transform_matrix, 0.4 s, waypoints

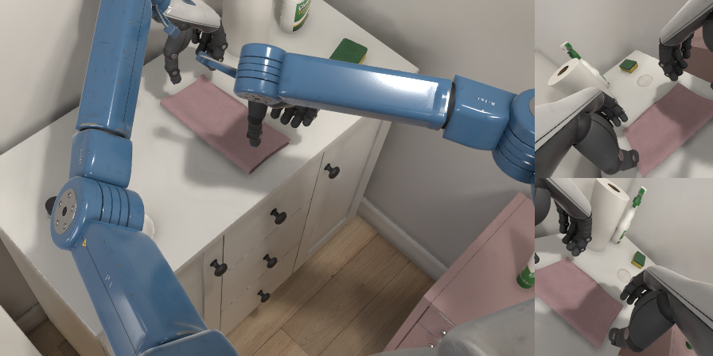R 752 194 895, -8 8 -99, 83 -55 -11, 68, tips 21 22 177, 30 111 178, 6 112 178, -18 112 173, -39 115 155. L 896 351 894, -13 4 -99, -63 77 11, 68, tips 21 -22 177, 30 -111 178, 6 -111 178, -18 -112 173, -39 -115 155. Camera -27 276 1908, 54 -7 -84, 0 -100 8
right matrix: 0.551 0.830 -0.081 0.752 0.834 -0.546 0.081 0.194 0.023 -0.112 -0.993 0.895; gripper: 0.068; thumb: 0.021 0.022 0.177; index: 0.030 0.111 0.178; middle: 0.006 0.112 0.178; ring: -0.018 0.112 0.173; little: -0.039 0.115 0.155
left matrix: -0.767 -0.628 -0.130 0.896 -0.637 0.770 0.040 0.351 0.075 0.114 -0.991 0.894; gripper: 0.068; thumb: 0.021 -0.022 0.177; index: 0.030 -0.111 0.178; middle: 0.006 -0.111 0.178; ring: -0.018 -0.112 0.173; little: -0.039 -0.115 0.155

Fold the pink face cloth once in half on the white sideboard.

right matrix: 0.546 0.837 -0.026 0.714 0.837 -0.546 0.026 0.228 0.008 -0.036 -0.999 0.958; gripper: 0.070; thumb: 0.021 0.021 0.177; index: 0.030 0.112 0.178; ring: -0.018 0.113 0.173
left matrix: -0.771 -0.632 -0.078 0.858 -0.633 0.774 -0.018 0.385 0.071 0.035 -0.997 0.957; gripper: 0.069; thumb: 0.021 -0.021 0.177; index: 0.030 -0.112 0.178; middle: 0.006 -0.112 0.178; ring: -0.018 -0.113 0.173; little: -0.039 -0.116 0.155
